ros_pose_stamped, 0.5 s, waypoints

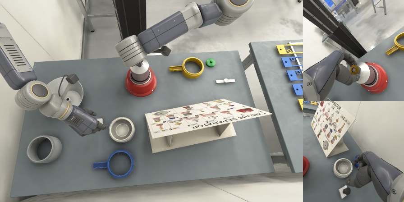R 463 -302 172, -13 24 -96, 90 44 -1, 34, tips 15 13 125, 15 81 126, 6 43 74, -10 40 66, -22 39 60. L 282 -75 215, 0 0 -100, 96 -30 0, 29, tips 16 -24 124, 24 -67 125, 7 -69 125, -10 -42 56, -22 -41 51. Base. Camera 655 -171 791, -30 13 -94, 34 94 2
right_pose: {position: {x: 0.4634, y: -0.3015, z: 0.1720}, orientation: {x: -0.523, y: -0.841, z: -0.070, w: 0.119}}
right_gripper: {position: 0.0341}
right_thumb: {thumb_x: 0.0150, thumb_y: 0.0128, thumb_z: 0.1246}
right_index: {index_x: 0.0152, index_y: 0.0806, index_z: 0.1258}
right_middle: {middle_x: 0.0065, middle_y: 0.0433, middle_z: 0.0737}
right_ring: {ring_x: -0.0102, ring_y: 0.0404, ring_z: 0.0660}
right_little: {little_x: -0.0216, little_y: 0.0388, little_z: 0.0597}
left_pose: {position: {x: 0.2818, y: -0.0753, z: 0.2151}, orientation: {x: 0.805, y: 0.593, z: 0.000, w: 0.001}}
left_gripper: {position: 0.0293}
left_thumb: {thumb_x: 0.0157, thumb_y: -0.0240, thumb_z: 0.1242}
left_index: {index_x: 0.0237, index_y: -0.0672, index_z: 0.1250}
left_middle: {middle_x: 0.0067, middle_y: -0.0695, middle_z: 0.1252}
left_ring: {ring_x: -0.0097, ring_y: -0.0421, ring_z: 0.0563}
left_little: {little_x: -0.0217, little_y: -0.0412, little_z: 0.0511}
base: {forward: 0.0000, left: 0.0000, turn_left: 0.000}

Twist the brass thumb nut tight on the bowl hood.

right_pose: {position: {x: 0.4633, y: -0.3010, z: 0.1721}, orientation: {x: -0.523, y: -0.841, z: -0.070, w: 0.119}}
right_gripper: {position: 0.0340}
right_thumb: {thumb_x: 0.0151, thumb_y: 0.0124, thumb_z: 0.1245}
right_index: {index_x: 0.0152, index_y: 0.0808, index_z: 0.1258}
right_middle: {middle_x: 0.0065, middle_y: 0.0436, middle_z: 0.0735}
right_ring: {ring_x: -0.0102, ring_y: 0.0405, ring_z: 0.0665}
right_little: {little_x: -0.0214, little_y: 0.0387, little_z: 0.0598}
left_pose: {position: {x: 0.2804, y: -0.0750, z: 0.2151}, orientation: {x: 0.899, y: 0.438, z: -0.002, w: 0.000}}
left_gripper: {position: 0.0139}
left_thumb: {thumb_x: 0.0139, thumb_y: -0.0350, thumb_z: 0.1221}
left_index: {index_x: 0.0228, index_y: -0.0639, index_z: 0.1241}
left_middle: {middle_x: 0.0067, middle_y: -0.0651, middle_z: 0.1239}
left_ring: {ring_x: -0.0108, ring_y: -0.0429, ring_z: 0.0555}
left_little: {little_x: -0.0213, little_y: -0.0411, little_z: 0.0516}
base: {forward: 0.0000, left: -0.0001, turn_left: 0.000}
